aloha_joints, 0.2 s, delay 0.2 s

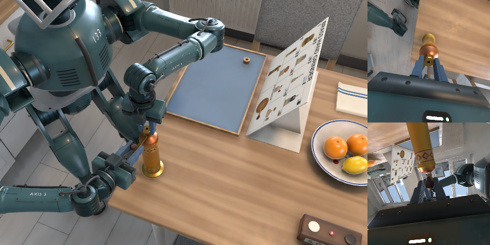R joints 76 50 -82 98 -22 61 -86, 414 -51 971, -30 93 -21, -95 -31 0, 25. L joints 99 17 -79 100 101 -102 -157, 394 13 985, 0 0 -100, 88 48 0, 25. Torso joints 305. Base. Camera 911 -320 1843, -43 40 -81, 68 73 0
[1.720, 0.304, -1.380, 1.751, 1.756, -1.774, -2.734, 0.23, 1.320, 0.865, -1.439, 1.703, -0.385, 1.056, -1.495, 0.23, 0.305, 0.000, 0.000, 0.000]

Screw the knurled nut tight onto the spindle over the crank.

[1.719, 0.305, -1.381, 1.752, 1.755, -1.772, -2.734, 0.36, 1.321, 0.865, -1.439, 1.702, -0.385, 1.056, -1.495, 0.23, 0.305, 0.000, 0.000, 0.000]
